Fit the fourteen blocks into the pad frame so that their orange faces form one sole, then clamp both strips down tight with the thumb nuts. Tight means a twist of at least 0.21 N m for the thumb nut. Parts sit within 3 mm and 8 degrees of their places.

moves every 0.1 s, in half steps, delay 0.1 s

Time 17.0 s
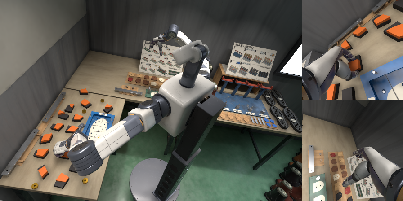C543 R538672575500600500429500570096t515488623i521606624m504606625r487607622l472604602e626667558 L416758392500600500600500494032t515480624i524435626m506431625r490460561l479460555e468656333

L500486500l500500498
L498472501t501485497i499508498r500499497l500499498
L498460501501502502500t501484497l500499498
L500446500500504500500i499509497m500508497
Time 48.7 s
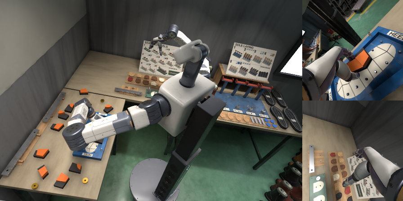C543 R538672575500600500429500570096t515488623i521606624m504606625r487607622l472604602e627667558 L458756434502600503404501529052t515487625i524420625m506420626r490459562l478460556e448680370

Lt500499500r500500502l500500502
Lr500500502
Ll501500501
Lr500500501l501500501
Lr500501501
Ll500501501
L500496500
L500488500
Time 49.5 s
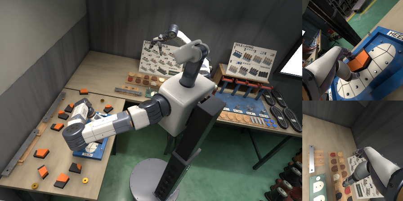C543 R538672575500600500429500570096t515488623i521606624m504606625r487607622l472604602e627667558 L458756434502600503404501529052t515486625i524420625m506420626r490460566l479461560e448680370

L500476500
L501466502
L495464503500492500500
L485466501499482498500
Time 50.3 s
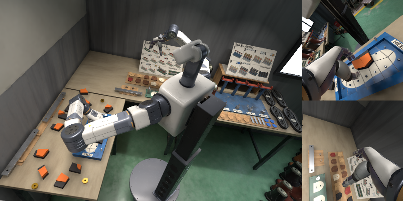C543 R538672575500600500429500570096t515488623i521606624m504606625r487607622l472604602e627667558 L452746435502600503400502505052t515486625i524420625m506420626r490460566l479461560e448675364

L471496501500460500500
L470498502500460500500
L471500504500462500500
L472502503500460500500
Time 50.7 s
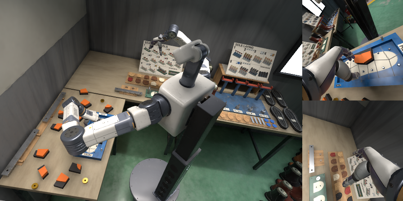C543 R538672575500600500429500570096t515488623i521606624m504606625r487607622l472604602e627667558 L447745435501600503402502480052t515486625i524420625m506420626r490460566l479461560e450674361

L472500503500462500500
L470498502500460500500
L471498504502460499500e505486484
L472500503502460499500
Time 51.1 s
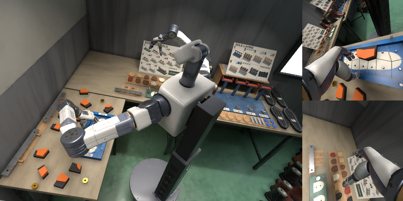C543 R538672575500600500429500570096t515488623i521606624m504606625r487607622l472604602e627667558 L440745436501600503413502450052t515486625i524420625m506420626r490460566l479461560e451672357

L470500502500462500500
L471500501499462498500
L471498501500460500500
L470498502502460499500
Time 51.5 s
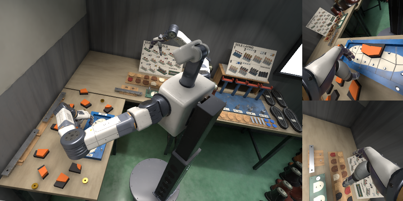C543 R538672575500600500429500570096t515488623i521606624m504606625r487607622l472604602e627667558 L434745436501600503431503428052t515486625i524420625m506420626r490460566l479461560e453670354

L470500502502462499500
L471500501500460500500
L472500503500460500500
L472498503500462500500
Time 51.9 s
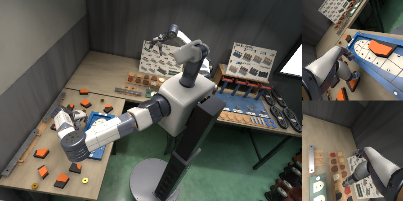C543 R538672575500600500429500570096t515488623i521606624m504606625r487607622l472604602e627667558 L429745437500600504451503413052t515486625i524420625m506420626r490460566l479461560e454669351

L471498501500462500500
L471500501503462501500
L480500501503472501500
L491500500
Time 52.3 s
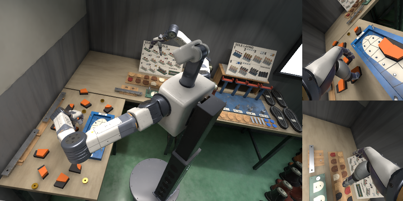C543 R538672575500600500429500570096t515488623i521606624m504606625r487607622l472604602e627667558 L423745437499600504476504403052t515486625i524420625m506420626r490460566l479461560e455668349

hold
L500500500500500500500
hold
L496500500500494500500
L487502502500480500500
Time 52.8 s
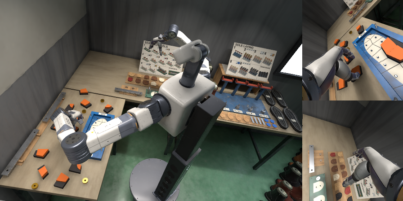C543 R538672575500600500429500570096t515488623i521606624m504606625r487607622l472604602e627667558 L422745437499600505480504402052t515486625i524420625m506420626r490460566l479461560e455667348

L477502503500468500500
L472502503500462500500
L470500502500460500500
L471500504502460499500
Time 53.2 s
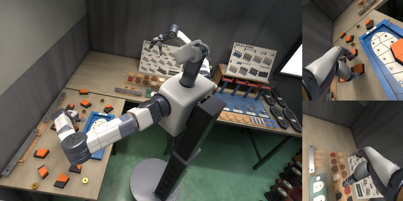C543 R538672575500600500429500570096t515488623i521606624m504606625r487607622l472604602e627667558 L416745438498600504505504400052t515486625i524420625m506420626r490460566l479461560e456667347

L471500504502462499500
L471500504500462500500
L472500503501460502500
L472500503501460502500
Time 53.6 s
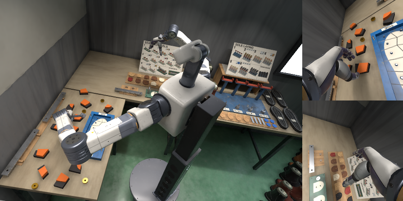C543 R538672575500600500429500570096t515488623i521606624m504606625r487607622l472604602e627667558 L410745438497600504532505406052t515486625i524420625m506420626r490460566l479461560e456666348

L471500501500460500500
L471500504502460499500
L471500504502460499500e494500510
L472500503500460500500
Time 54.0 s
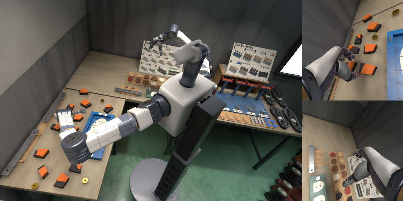C543 R538672575500600500429500570096t515488623i521606624m504606625r487607622l472604602e627667558 L404745439497600504558505418052t515486625i524420625m506420626r490460566l479461560e455667349

L472498503501460502500
L472500503501460502500
L472500503501460502500
L471502501500460500500
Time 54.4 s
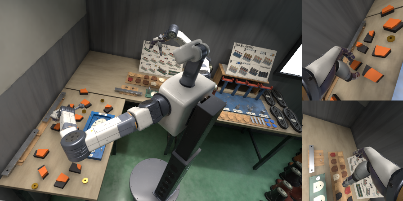C543 R538672575500600500429500570096t515488623i521606624m504606625r487607622l472604602e627666558 L398745439495600504578506438052t515486625i524420625m506420626r490460566l479461560e454669352

L472504503500460500500
L471504504500460500500
L473506505501462502500
L474510502501466502500
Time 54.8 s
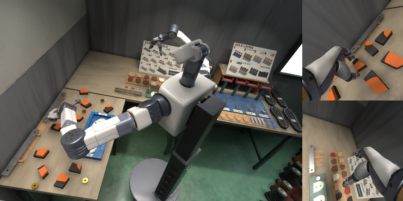C543 R538672575500600500429500570096t515488623i521606624m504606625r487607622l472604602e627666558 L392746439494600503592506462052t515486625i524420625m506420626r490460566l479461560e451673357

L480516501500472500500
L487526502500482500500e491512522
L494532501500492500500
L496528502
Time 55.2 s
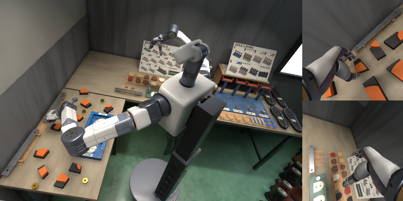C543 R538672575500600500429500570096t515488623i521606624m504606625r487607622l472604602e627667558 L389751440494600502597507475052t515486625i524420625m506420626r490460566l479461560e450676361

L499518498
hold
hold
hold
Lt500498500i500501500m500501500
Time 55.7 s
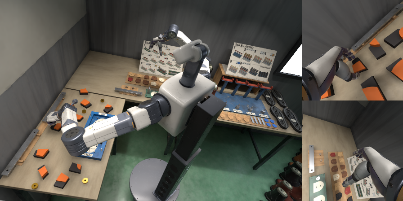C543 R538672575500600500429500570096t515488623i521606624m504606625r487607622l472604602e627667558 L389753439494600502597507475051t515486625i524420625m506420626r490460566l479461560e450677362

L500502500t500493499i500503500m500504499r500500499l500500499
L500504500t500498500i500501500m500501500r501500500l501500500
L501506502i500501500m500501500r500500501
L503508501r500500501
L503512501
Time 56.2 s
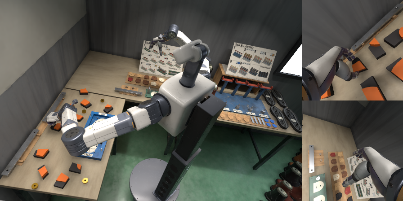C543 R538672575500600500429500570096t515488623i521606624m504606625r487607622l472604602e627667558 L389754440494600502597507475047t515483624i524422625m506422625r490460566l479461559e450677362

L502514499
L500512500
L499512498
L499512498
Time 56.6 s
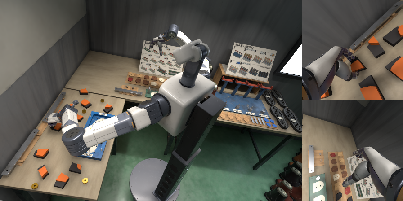C543 R538672575500600500429500570096t515488623i521606624m504606625r487607622l472604602e627667558 L390756440494600502597506475047t515484625i524422625m506422625r490460566l479461560e450678362

L499510498
L500506500
L500504500
hold
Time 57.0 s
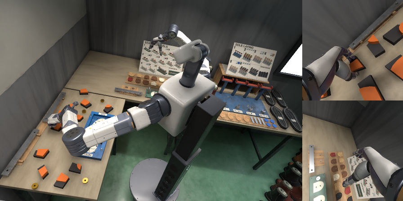C543 R538672575500600500429500570096t515488623i521606624m504606625r487607622l472604602e627667558 L389758439494600502597506475047t515484625i524422625m506422625r490460566l479461560e450679363

hold
Lt500497500i500502500m500502500
Lt500495500i500505500m500505500
Lt500495500i500505500m500505500
Lt500495500i500505500m500505500
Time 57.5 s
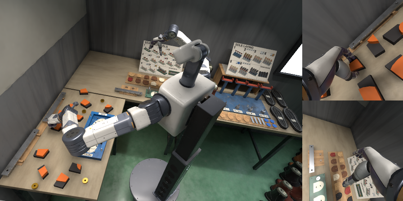C543 R538672575500600500429500570096t515488623i521606624m504606625r487607622l472604602e627667558 L389758439494600502597506475040t515480625i524425625m506425625r490460566l479461560e450679363

Lt500496500i500505500m500505500
Lt500496500i500505500m500505500
Lt500495500i500501500m500505500
Lt500496499i500502499m500501499
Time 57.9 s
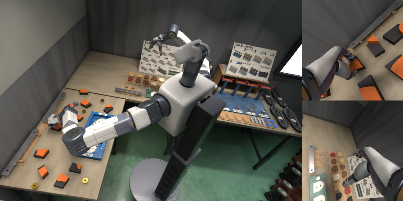C543 R538672575500600500429500570096t515488623i521606624m504606625r487607622l472604602e627667558 L389758439494600502597507475031t515477625i524430626m506431626r490460566l479461560e450679363

Lt501489497i499505499m500504498r500500498l500499498
Lt501483495i499508498m500507497r500500497l500500497
Li499509498m500508497r500500497
Lt501484496i499510498m500509497r500500497l500500497
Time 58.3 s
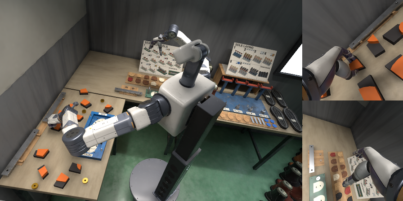C543 R538672575500600500429500570096t515488623i521606624m504606625r487607622l472604602e627667558 L389758439494600502597506475029t515475624i524430625m506431625r490460564l479461557e450679363

Lr500500497
Li499509498r500500497l501499498
Lr500500497l501499498
hold
L500498500r500499497l500500498
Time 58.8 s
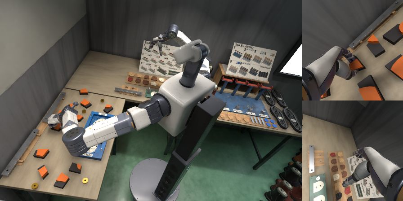C543 R538672575500600500429500570096t515488623i521606624m504606625r487607622l472604602e627667558 L389758439494600502597506475029t515475624i524431625m507431625r490460559l479460553e450679363

L500490500
L500484500
L500480500m499508498r499499499l500499499
L500482500
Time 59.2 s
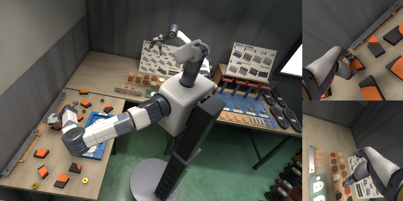C543 R538672575500600500429500570096t515488623i521606624m504606625r487607622l472604602e627667558 L389756439494600502597507475029t515475624i524431625m506431625r490459557l479460552e450678362

hold
Lr500498499l500499499
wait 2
L502494499
L500488500
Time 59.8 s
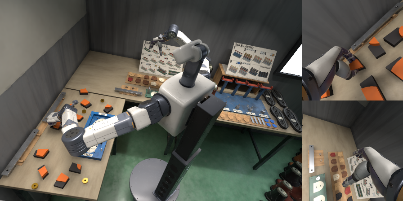C543 R538672575500600500429500570096t515488623i521606624m504606625r487607622l472604602e627667558 L389755439494600502597506475029t515475624i523431625m506431625r490457556l478458551e450678362

L498476501
L501468502
L503456501500502500500
L505450497500506500500
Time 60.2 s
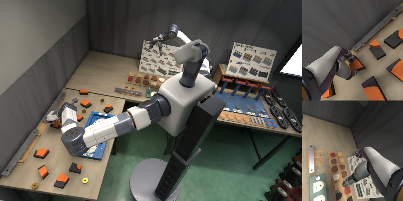C543 R538672575500600500429500570096t515488623i521606624m504606625r487607622l472604602e627667558 L390750439494600502597506475029t515475624i523431625m506431625r490457556l478458551e450675360

L512456494500518500500
L521470489498528501500
L527482486500536500500
L527488486500540500500
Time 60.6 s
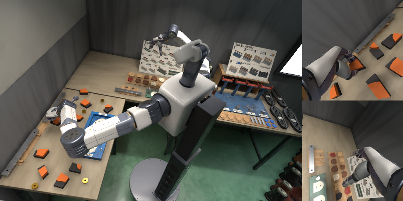C543 R538672575500600500429500570096t515488623i521606624m504606625r487607622l472604602e627667558 L392742438494600502593507465029t515475624i523431625m506431625r490457556l478458551e452671356

L527494486500540500500
L528496488500540500500
L530498489500540500500
L529498487500540500500
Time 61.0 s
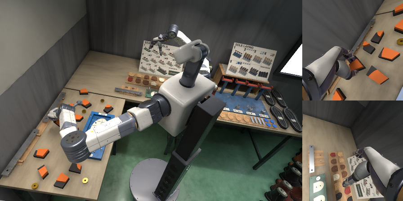C543 R538672575500600500429500570096t515488623i521606624m504606625r487607622l472604602e627667558 L398740436494600504577507437029t515475624i523431625m506431625r490457556l478458551e456666348

L528500488502540499500
L527500486502540499500
L528500488500540500500
L528500488500540500500
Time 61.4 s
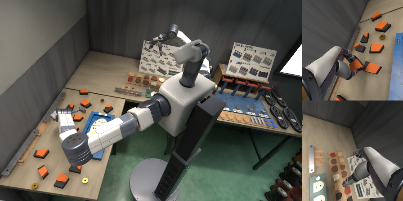C543 R538672575500600500429500570096t515488623i521606624m504606625r487607622l472604602e627667558 L404740433496600506556507418029t515475624i523431625m506431625r490457556l478458551e458663344

L528500488500540500500
L527500486500540500500
L529500487500542500500
L529498487500542500500
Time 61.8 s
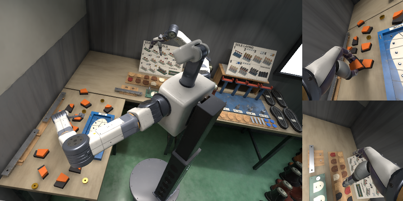C543 R538672575500600500429500570096t515488623i521606624m504606625r487607622l472604602e627667558 L410740431497600506531507405029t515475624i523431625m506431625r490457556l478458551e460661342

L529498487500540500500
L529500487500540500500
L530502489500540500500
L529500490500540500500
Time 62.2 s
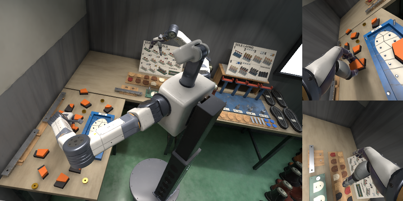C543 R538672575500600500429500570096t515488623i521606624m504606625r487607622l472604602e627667558 L417740429499600507503507400029t515475624i523431625m506431625r490457556l478458551e460661341

L529500490500542500500
L526500489500538500500
L517500494501524497500
hold
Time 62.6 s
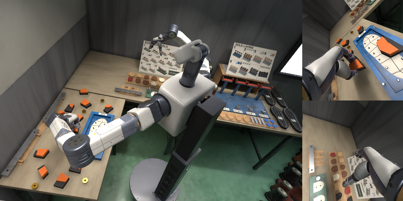C543 R538672575500600500429500570096t515488623i521606624m504606625r487607622l472604602e627667558 L422740427500600507476507403029t515475624i523431625m506431625r490457556l478458551e460662342

L500500500500502500500
hold
hold
L511498495500516500500
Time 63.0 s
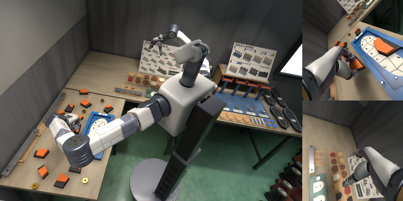C543 R538672575500600500429500570096t515488623i521606624m504606625r487607622l472604602e627667558 L423740426501600508474508404029t515475624i523431625m506431625r490457556l478458551e460662342

L521498489500532500500
L527500486500538500500
L527502486499540498500
L528502488499540498500
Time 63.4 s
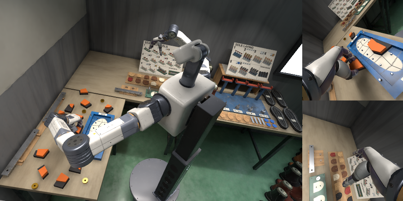C543 R538672575500600500429500570096t515488623i521606624m504606625r487607622l472604602e627667558 L426740425502600507458508410029t515475624i523431625m506431625r490457556l478458551e459662343

L528500488500540500500
L528500488500540500500
L529500487500540500500
L528500488500540500500
